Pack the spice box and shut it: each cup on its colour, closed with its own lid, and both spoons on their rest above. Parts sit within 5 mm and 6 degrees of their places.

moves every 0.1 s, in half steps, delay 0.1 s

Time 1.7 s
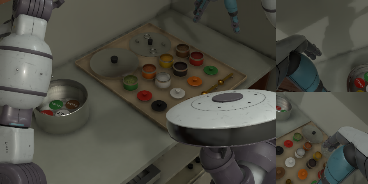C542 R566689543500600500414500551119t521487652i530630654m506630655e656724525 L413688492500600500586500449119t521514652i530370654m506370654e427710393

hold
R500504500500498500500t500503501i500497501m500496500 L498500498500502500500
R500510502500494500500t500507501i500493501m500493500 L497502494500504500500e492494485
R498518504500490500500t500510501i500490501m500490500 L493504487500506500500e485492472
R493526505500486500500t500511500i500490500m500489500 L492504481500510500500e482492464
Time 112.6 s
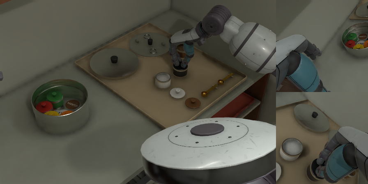C542 R541748567500600501419499559005t522543653i529568654m505569654e653731494 L395699450500600500525500403119t521514652i530370654m506370654e403714336

R500504500
R500500500
R500496500t498511497i500496499
R500492500
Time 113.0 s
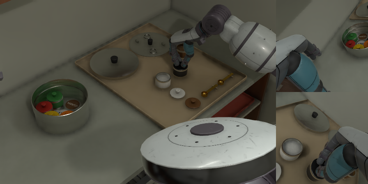C542 R541748567500600500419500559005t522543653i530568654m505569655e652731494 L395699450500600500525500403119t521514652i530370654m506370654e403714336

R500486500
R500482498
hold
R500494500
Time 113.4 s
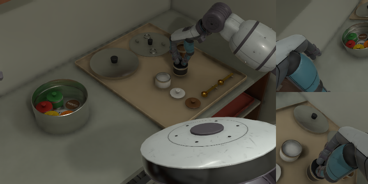C542 R541746567500600500419500559005t521544653i530568654m505570655e652731495 L395699450500600500525500403119t521514652i530370654m506370654e403713336

hold
hold
hold
R498492500
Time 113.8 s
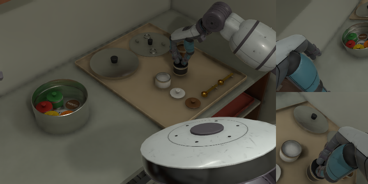C542 R541745567500600500419500559005t521544653i530568654m505570655e652731495 L395699450500600500525500403119t521514652i530370654m506370654e403713336

R498484500
R498472498
R498464498
R496454496
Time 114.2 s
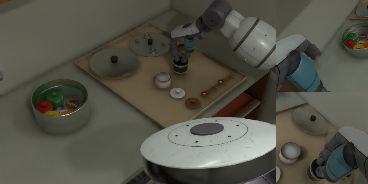C542 R541741567500600500419500559005t521544653i530568654m505570655e651730496 L395699450500600500525500403119t521514652i530370654m506370654e403714336

R494446495
R485438490
R472434485
R453444473498506500500e479456528
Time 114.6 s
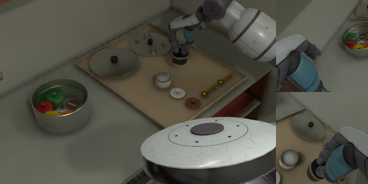C542 R539730565500600500419500559005t521544653i530568654m505570655e649727499 L395699450500600499525500403119t521514652i530370654m506370654e403714336

R436462463500510500500
R425480453500512498500
R421488453500512500500
R419496451500512500500
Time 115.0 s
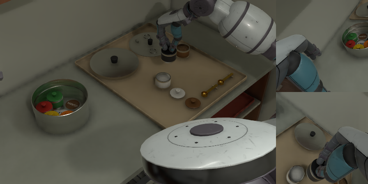C542 R526723558500600500423500564005t521544653i530568654m505570655e644718504 L395699450500600499525500403119t521514652i530370654m506370654e403714336

R421502453500512500500
R421500453500512500500
R419500451500512502500
R417500450500512502500
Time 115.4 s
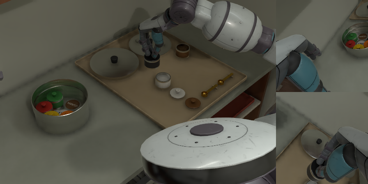C542 R510723548501600500429501570005t521544653i530568654m505570655e636709510 L395699450500600499525500403119t521514652i530370654m506370654e403714336

R417502450500510502500
R421502453500510500500
R425500455500512500500
R425498455500512500500
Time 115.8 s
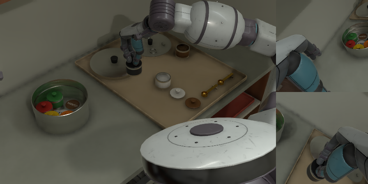C542 R493723538500600500435500576005t521544653i530568654m505570655e625697516 L395699450500600499525500403119t521514652i530370654m506370654e403714336

R421498453500512502500
R419498451502510502500e419442519
R419498453502510500500
R419500455500512500500
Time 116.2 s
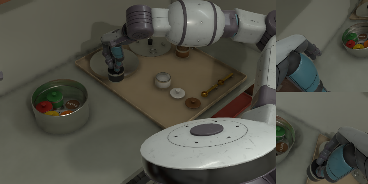C542 R478723529500600500441500581005t521544653i530568654m505570655e610684521 L395699450500600499525500403119t521514652i530370654m506370654e403714336

R416500456500512500500e404446511
R421500455500510500500
R425500453500510502500
R434500456500510502500
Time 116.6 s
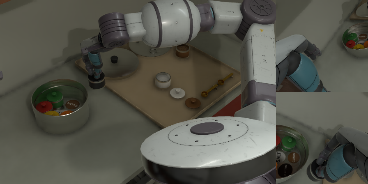C542 R461723519500600500448500585005t521544653i530568654m505570655e591673523 L395699450500600499525500403119t521514652i530370654m506370654e403713336

R444498462500508500500
R453498469500506500500
R462500476500506500500
R472502483
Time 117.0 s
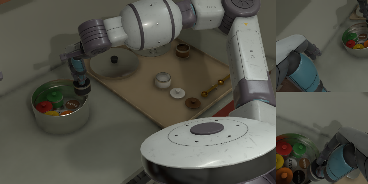C542 R450723512500600500453501588005t521544653i530568654m505570655e576665522 L395699450500600499525500403119t521514652i530370654m506370654e403713336

R479500488502502502500
R489498493
R496498498
R500498500500500500500
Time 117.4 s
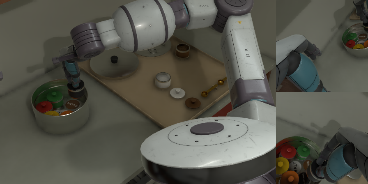C542 R446723510499600500454500589005t521544653i530568654m505570655e570663521 L395699450500600499525500403119t521514652i530370654m506370654e403713336

hold
R500500500
hold
R500502500
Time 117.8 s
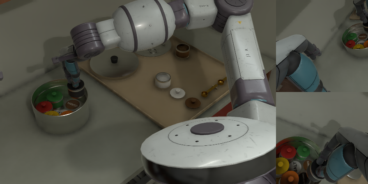C542 R446723510500600500454500589005t521544653i530568654m505570655e570663521 L395699450500600500525500403119t521514652i530370654m506370654e403713336

R500508498
R500516498e498512504
R500524498
R500532498
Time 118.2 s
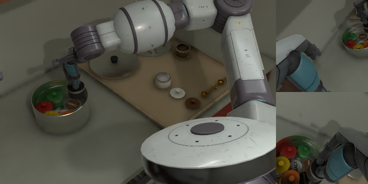C542 R446726509500600500454500589005t521544653i530568654m505570655e570664521 L395699450500600500525500403119t521514652i530370654m506370654e403713336

R500536496
R500538498
R500538500
R500538500
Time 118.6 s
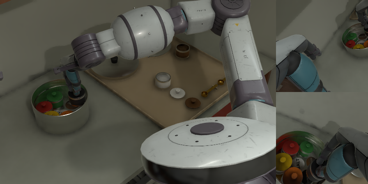C542 R446733509500600500454500589005t521544653i530568654m505570655e569666522 L395699450500600500525500403119t521514652i530370654m506370654e403713336

R500534500
R498530500
R500528500
R500526500e496516504
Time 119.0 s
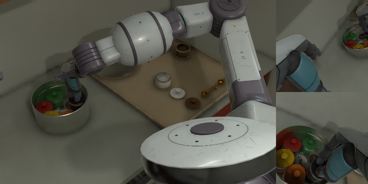C542 R446740509500600500454500589005t521544653i530568654m505570655e568668522 L395699450500600500525500403119t521514652i530370654m506370654e403713336

R502522500
R502520500
R502518500
R502516498
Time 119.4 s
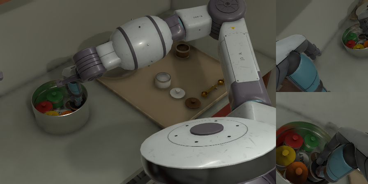C542 R446744509500600500454500589005t521544653i530568654m505570655e568671523 L395699450500600500525500403119t521514652i530370654m506370654e403714336

R500514498
R500510500
R500510500
R500506500
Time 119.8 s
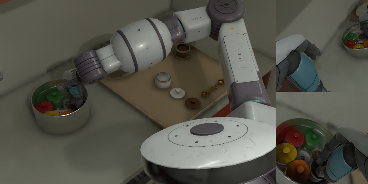C542 R447747509500600500454500589005t521544653i530568654m505570655e567672523 L395699450500600500525500403119t521514652i530370654m506370654e403714336

hold
hold
Rt499505498i500498499m501496498
Rt500499500i500499500m500499500
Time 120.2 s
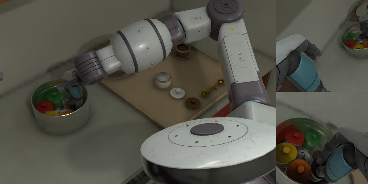C542 R447748509499600500454500589005t521544653i530568654m505570655e567672523 L395699450500600500525500403119t521514652i530370654m506370654e403714336

Ri500501500m500501500
hold
Rt500499500i500502500m500501500
Ri500502500m500501500
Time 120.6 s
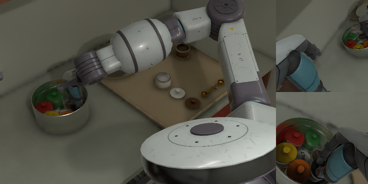C542 R447748509500600500454500589008t521542653i530569654m505571655e567672523 L395699450500600500525500403119t521514652i530370654m506370654e403714336

Rt500495500i500506500m500506500
Rt500494500i500510500m500509499
Rt500496500i500508500
Rt500499500i500504501m500503500
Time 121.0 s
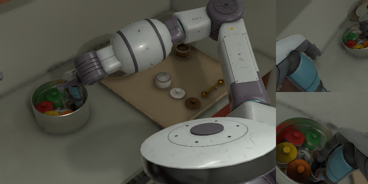C542 R447748509500600500454500589020t521537653i530576654m505578654e567672523 L395699450500600500525500403119t521514652i530370654m506370654e403714336

Rt500501500m500499500
R500496500i500499500
hold
R500494500
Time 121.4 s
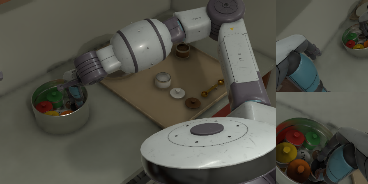C542 R447747509500600500454500589021t521537653i530578655m505579654e567672523 L395699450500600500525500403119t521514652i530370654m506370654e403714336

R500494500
R500490500
R500490500
R500488500
